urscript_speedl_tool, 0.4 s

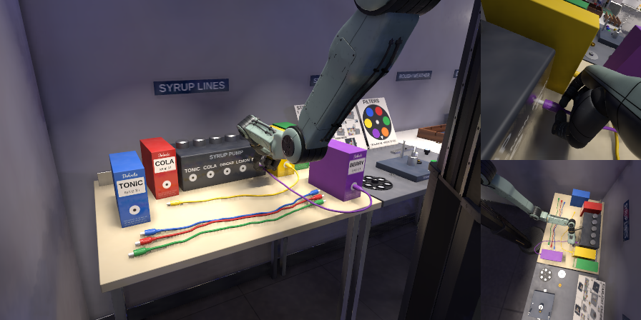R 98 467 1193, -17 95 24, 91 6 41, 1, tips 21 42 129, 24 70 132, 8 54 76, -14 52 67. Base. Camera 1364, 0 33 94, 100 1 0

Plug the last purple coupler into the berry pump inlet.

speedl(in_tool([0.021, -0.004, 0.002, -0.02, 0.07, 0.03]), a=5)
rq_move(255)
set_thumb([0.000, 0.000, 0.000])
set_index([0.002, -0.003, -0.003])
set_middle([0.000, 0.000, 0.000])
set_ring([0.000, 0.000, 0.000])
set_base([0.000, 0.000, 0.000])
